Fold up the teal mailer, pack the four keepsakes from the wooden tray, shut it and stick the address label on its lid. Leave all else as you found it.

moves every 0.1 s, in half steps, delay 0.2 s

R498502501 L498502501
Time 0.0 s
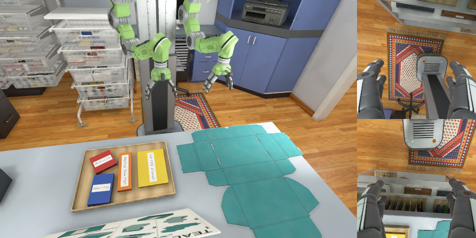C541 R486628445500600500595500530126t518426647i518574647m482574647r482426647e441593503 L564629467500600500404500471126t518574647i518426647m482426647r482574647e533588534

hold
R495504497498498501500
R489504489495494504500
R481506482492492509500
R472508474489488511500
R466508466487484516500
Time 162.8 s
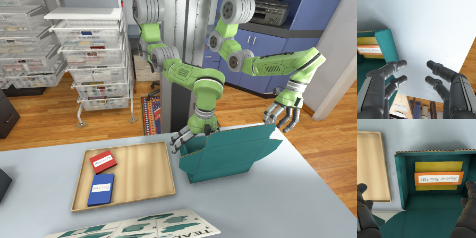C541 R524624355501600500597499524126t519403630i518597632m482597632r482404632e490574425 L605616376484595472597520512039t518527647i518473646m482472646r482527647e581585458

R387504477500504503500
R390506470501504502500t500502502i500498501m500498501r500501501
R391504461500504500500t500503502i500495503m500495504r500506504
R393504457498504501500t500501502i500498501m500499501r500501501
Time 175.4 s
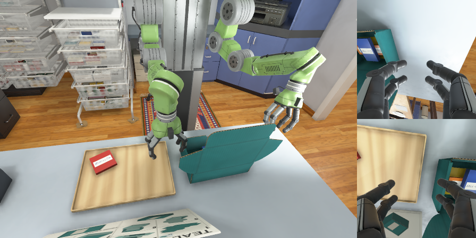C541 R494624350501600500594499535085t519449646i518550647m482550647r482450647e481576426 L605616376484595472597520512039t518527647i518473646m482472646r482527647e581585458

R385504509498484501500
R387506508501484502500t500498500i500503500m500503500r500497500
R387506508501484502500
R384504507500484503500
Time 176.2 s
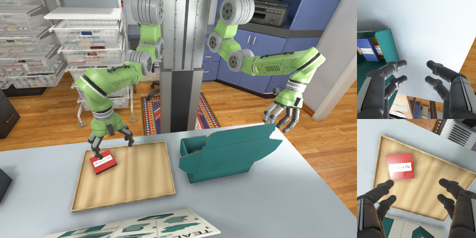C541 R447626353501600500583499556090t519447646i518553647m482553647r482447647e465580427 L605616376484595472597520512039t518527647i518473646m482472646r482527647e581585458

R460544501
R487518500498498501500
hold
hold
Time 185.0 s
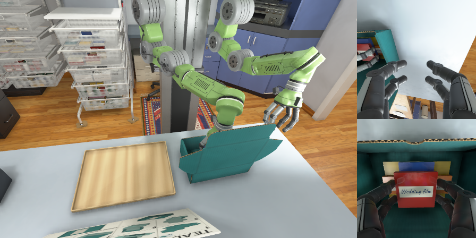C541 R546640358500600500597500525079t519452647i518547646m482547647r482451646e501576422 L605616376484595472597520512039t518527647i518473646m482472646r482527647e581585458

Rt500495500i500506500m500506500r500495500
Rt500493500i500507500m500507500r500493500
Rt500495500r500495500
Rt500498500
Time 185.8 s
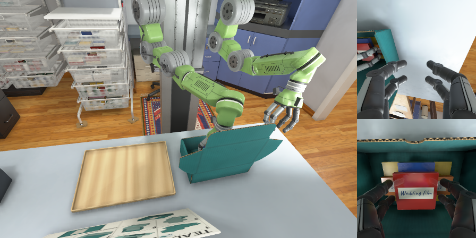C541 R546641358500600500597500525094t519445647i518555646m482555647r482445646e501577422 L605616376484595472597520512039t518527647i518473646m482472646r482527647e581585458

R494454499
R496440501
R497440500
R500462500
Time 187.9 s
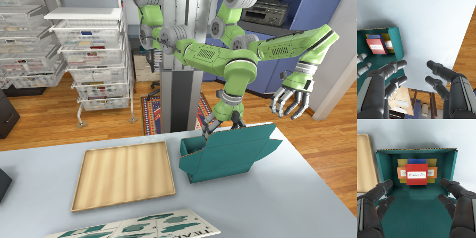C541 R545611358500600500597500525094t519445647i518555646m482555647r482445646e501553422 L605599376484595472597520512039t518527647i518473646m482472646r482527647e581567458

hold
hold
R463498496502476493500t500505500i500495500m500495500r500505500 L499502488497524502500
R427498488504452486500t500506500i500491501m500492501r500509501e477504500 L497506474494548505500e526500459
R405500483504440482500t500502500i500498500m500498500r500503500 L497506467492560503500
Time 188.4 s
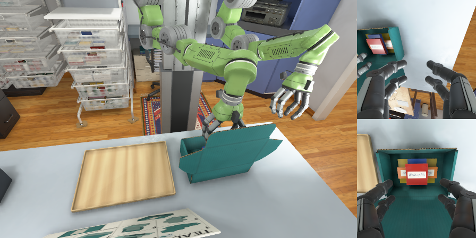C541 R545611357500600500597500525094t519445647i518555646m482555647r482445646e501553422 L605599376484595472597520512039t518527647i518473646m482472646r482527647e581567458

R405500483502438480500t500504500i500496500m500496500r500505500 L494506467491560502500
R405500486501438482500t500508500i500492500m500492500r500509500 L492504468490558503500
R407500489499438483500t500509500i500489500m500489500r500512500 L492506471490558503500
R407502489498440481500t500508500i500488500m500488500r500512500 L494506469488558501500
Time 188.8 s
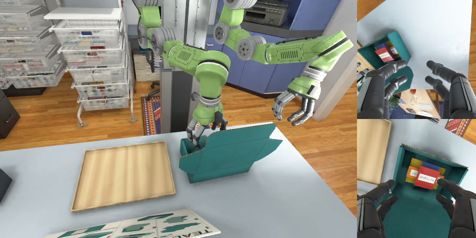C541 R529611355511599504580489559084t519450647i518550647m482550647r482451647e491556423 L604600369471593477594523474039t518527647i518473646m482472646r482527647e587567449

R409500485495440478500t500506500i500488500m500488500r500512500 L494506467487560500500
R411496478494440479500t500507500i500488500m500488500r500511500 L494506467487558500500
R416488467491440479500t500510500i500495500m500495500r500505500 L492506468488558497500
R426480454490440477500t500506500i500495500m500495500r500504500 L492506468488558497500
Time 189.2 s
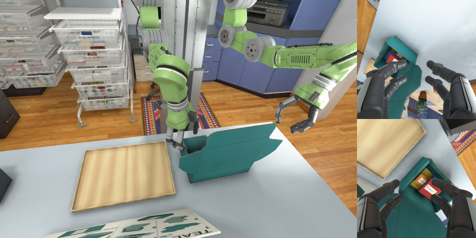C541 R513611352521597509550482584063t519459647i518538647m482538647r482463647e481559422 L603601364462591483577521440039t518527647i518473646m482472646r482527647e592564439

R437474443489442476500t500506499i500490498m500490498r500510498 L494506467486556498500
R460472430486444476500t500502500i500497500m500498500r500502500 L494508457488550497500
R485476420486448478500t500506499i500493499m500493499r500506499 L492510451489540496500
R520486416489466486500t500502501i500503501m500503501r500496501 L496504465493522498500
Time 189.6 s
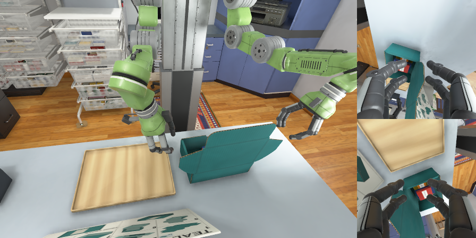C541 R496607343533593515502483599043t519469647i518528647m482528647r482473646e473556411 L601603356457590494541514410039t518527647i518473646m482472646r482527647e595560428

R543492418t500501500 L499502488
R539496452496498498500m500504500
R519496485i500502500
hold
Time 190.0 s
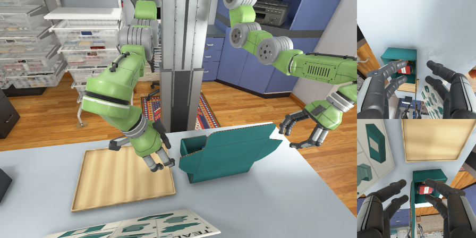C541 R497603325539590519475490596037t519472647i518526647m482526647r482473647e473547392 L600604348457590498523509403039t518527647i518473646m482472646r482527647e596558421

hold
hold
hold
R501504502
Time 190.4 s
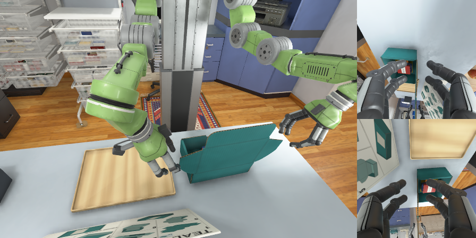C541 R500603323539590518475492596039t519472646i518528647m482528646r482472647e473546390 L601604349457590498524509403039t518527647i518473646m482472646r482527647e596558421

hold
R501502504
hold
hold
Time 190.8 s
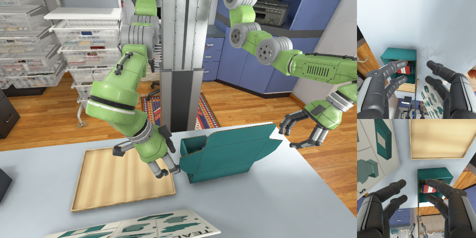C541 R500603323539590518475492597040t519472646i518528647m482528646r482472647e474547390 L600604349457590498524509403039t518527647i518473646m482472646r482527647e596558421

hold
R517508509501500502500i500499500m500499500r500501500 L483508498t500498500i500501500m500501500r500498500
R536516517t500505499i500493498m500493499r500507498 L467516493t500494498i500507498m500507498r500492498
R546520523t500502500i500497500m500498500r500503500 L459522494t500497500i500502500m500502500r500498500
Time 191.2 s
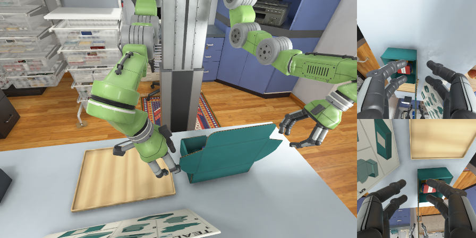C541 R500603323539590518475492597040t519472646i518528647m482528646r482472647e474547390 L600604349457590498524509403039t518527647i518473646m482472646r482527647e596558421

R546520523t500504500i500495500m500496500r500505500 L459520497t500495500i500504500m500504500r500496500
R547522521503500500500t500504501i500497501m500496501r500503501 L458518498501500502500i500503501m500503501r500497501
R544522521i500496500r500504500 L459516497t500496500
R527514515t500505500i500495500m500495500r500505500 L473512498t500495500i500504500m500504500r500496500
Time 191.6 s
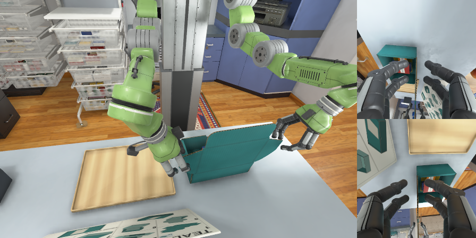C541 R508607326539590518475491597032t519475646i518524646m482525646r482476646e478550393 L593607347457590498524509403031t518523646i518476646m482476646r482523646e593561421

Rt500506500i500495500m500495500r500505500 Li500505500m500505500r500495500
R500500503t500506500i500495500m500494500r500505500 Lt500496500r500495500
Rt500505500i500495500m500495500r500505500 Lt500495500i500504500m500504500r500495500
Rt500505500i500495500m500495500r500505500 Li500505500m500505500r500495500
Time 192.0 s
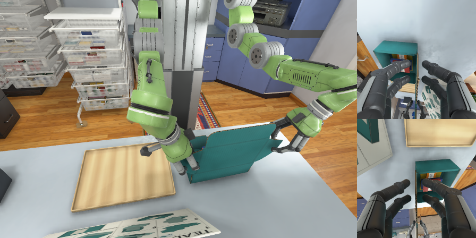C541 R515610328538590519475490596021t519482647i518518647m482519647r482481647e481552394 L588610346457590498524510403020t518517646i518481646m482481646r482518646e590563421

Rt500505500i500495500m500494500r500505500 Lt500496500r500495500
Rt500505500i500495500m500495500r500505500 Lt500495500i500505500m500505500r500495500
Rt500505500i500495500m500494500r500505500 Li500505500m500505500r500495500
Rt500505500i500495500m500494500r500505500 Lt500495500i500505500m500505500r500495500
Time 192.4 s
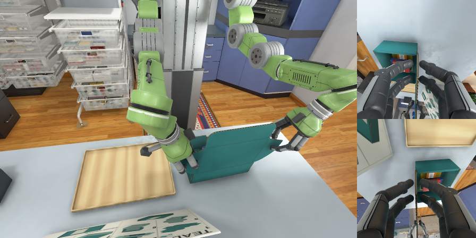C541 R515610328538590519475490596008t519488647i518513647m482513647r482487647e481552394 L588610346457590498524510403010t518512646i518486646m482486646r482513647e590563421

R499502506500504500500t500505500i500495500m500494500r500505500 L498500504502496499500t500495500i500505500m500505500r500495500
R497500512498520501500t500502499i500497499m500496498r500503499e498536520 L496500511500480497500t500499500i500505500m500505500r500498500e499494496
R496500518498538504500t500508495i500488494m500487493r500511494e494554541 L492498519500462497500t500497498i500504498m500504498r500495498
R496500524498548504500t500515491i500479488m500478487r500519489e495534527 L489500524499452496500t500491495i500513493m500513493r500486493e481546548
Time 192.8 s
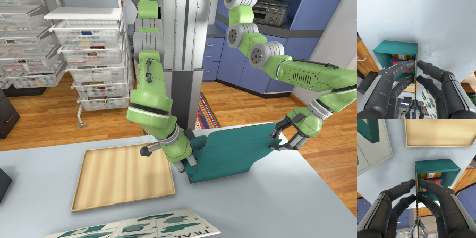C541 R515609328539590519476490597000t519493647i518509647m482509648r482492647e481552394 L588610346457590498525510404001t518507647i518491647m482491647r482508647e590563421

R497498525498552504500t500518490i500477487m500475486r500522487e496536554 L489500524501450494500t500483491i500520489m500521488r500478488
R500498526498552504500r500521488 L486500521502450496500t500481490i500521488m500524487r500477487
R503498523498552504500i500479488 L485500517502448496500
R505500519501550504500 L486500514502448496500t500482491i500520489m500524487r500479488
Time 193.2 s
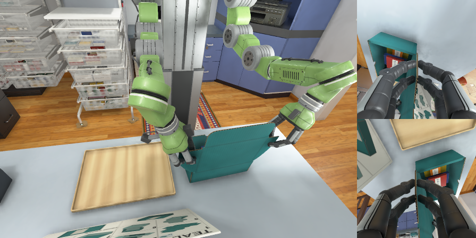C541 R514609331540592506507491599000t519493646i518506646m482507646r482494645e480562405 L586609350462592486553509415000t518508646i518494646m482492646r482505646e586570430

R508502519501550504500 L484502512502450496500t500483491
R509500518498550504500 L483500514502450496500
R510500520498550504500 L481500515501450494500
R513500520498550504500 L479500512501450494500
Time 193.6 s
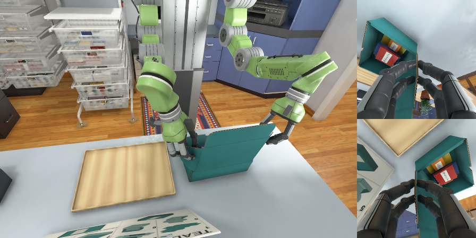C541 R515609335536593491542492590000t519493646i518506646m482507646r482494645e480568415 L584609352472593475580508440000t518507646i518494645m482492646r482505646e581575439

R515500519498550504500 L479500509502450496500
R515500516498550504500 L478500505500448497500
R517500515498550504500 L477502503500448497500
R520500512498550504500 L476502501501450494500
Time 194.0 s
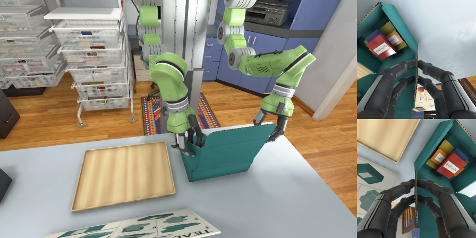C541 R517609338527594478571496570000t519493646i518506646m482507646r482494646e482572424 L581609354486594469596505472000t518507646i518494645m482492646r482505646e576578445

R520502510498550504500 L477502500501450494500
R520502510498550504500 L479502499502450496500
R520502510498550504500 L479502496502450496500
R521500507499550506500 L479502496501450494500
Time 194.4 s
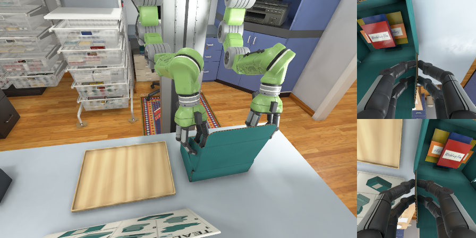C541 R520609340514594470592499540000t519493646i518506646m482507646r482493646e485572429 L577609354502594467600501508000t518507646i518494645m482492646r482505646e572578447

R521500504501546504500t500513494i500484492m500482491r500516492 L481502495499454496500t500486494i500515493m500518491r500484492
R515500503500530503500t500505498i500494498m500494497r500506498 L488502497499470498500t500495498i500505498m500506498r500494498
Rt500499500i500501500m500501500r500499500 L494502499500488500500t500501500i500499500m500499500r500501500
Rt500499500i500501500m500501500 Lt500501500i500499500m500499500
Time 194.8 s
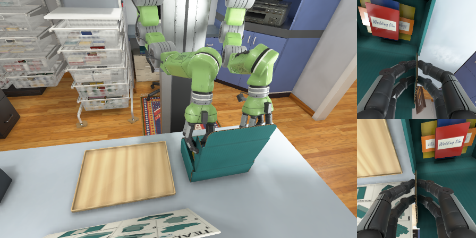C541 R523609341501594467599502510000t519493646i518506646m482507646r482493646e490570428 L574609353515594470592498538000t518507646i518494645m482492646r482505646e567576445

R500500503500500500500t500499500i500502500m500502500r500499500 Lt500502500i500499500m500498500r500501500
Rt500499499i500502499m500502499r500499499 Lt500502500i500498500m500498500r500501500
Rt500495499i500506500m500506500r500495499 Lt500505499i500494500m500494500r500507499
Rt500490499i500511500m500511500r500489499 Lt500511499i500489500m500490500r500514499
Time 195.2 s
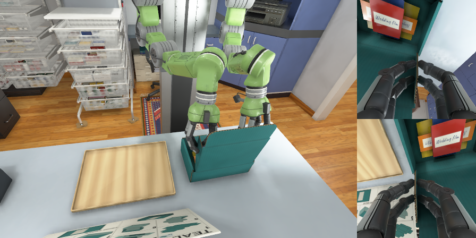C541 R524609341498594467600503501002t519490647i518508646m482508647r482490646e491570428 L572609353518594471588498547002t518510647i518492646m482490646r482508647e567575444

Rt500490499i500510501r500488500 Lt500511499m500492500r500513500
Rt500492499r500493501 Lt500508499r500507500
R498500504500496500500r500498501 L501500504500504500500t500504499
R490494503500472497500t500500499 L511494507500526503500r500499500
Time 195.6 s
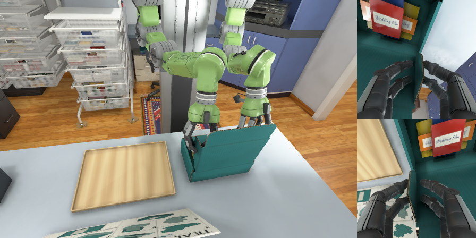C541 R524609341498594467600503501022t519479647i518517646m482517646r482482646e491570428 L573609353518594472588498547021t518521646i518483646m482482646r482519646e567575444

R480486500501448494500r500501500 L520484510499552506500t500499500i500499501
R472474494502436493500t500503500 L527472509498566507500t500497500
R473468488502432493500t499504500 L528464506498568507500t500496500
R473464485502432493500t499504500 L528464501498566507500t500496500
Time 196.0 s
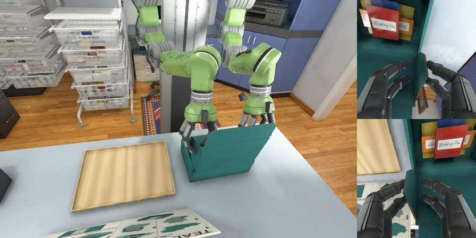C541 R523607340505594467598501519028t519475646i518519646m482520646r482479646e488570429 L574608353510594469595499530029t518526646i518481646m482480647r482520646e569576446

R472466484502432493500t500503500 L529466498499568506500t500497501
R472470481502432493500 L532472498499568506500
R472476481502432493500 L534474498498568507500e536476464
R472484481501432494500 L535484496498566507500e539474459
